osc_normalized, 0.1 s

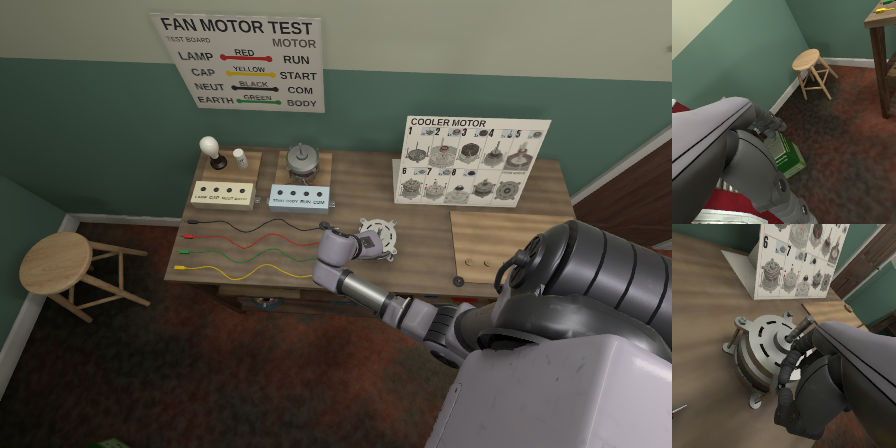R 300 -367 75, 1 0 -100, -49 -87 0, 0, tips 13 35 108, 21 52 108, 5 44 64, -12 42 57, -27 39 52. L 265 414 197, 0 0 -100, -99 -14 0, 96, tips 15 12 123, 26 -105 124, 5 -106 125, -16 -106 122, -40 -102 103. Base. Head -57 65. Camera 193 -51 953, 23 -35 -91, -84 -54 0

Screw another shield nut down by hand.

[0.000, 0.000, 0.000, 0.000, 0.000, 0.000, 0.98, -0.001, -0.009, 0.001, 0.000, 0.000, 0.000, 0.000, 0.000, 0.000, 0.000, 0.000, 0.000, 0.000, 0.000, 0.000, 0.000, 0.000, 0.000, 0.000, 0.000, 0.000, -1.00, 0.000, 0.000, 0.000, 0.000, 0.000, 0.000, 0.000, 0.000, 0.000, 0.000, 0.000, 0.000, 0.000, 0.000, 0.000, 0.000, 0.000, 0.000, 0.000, 0.000]
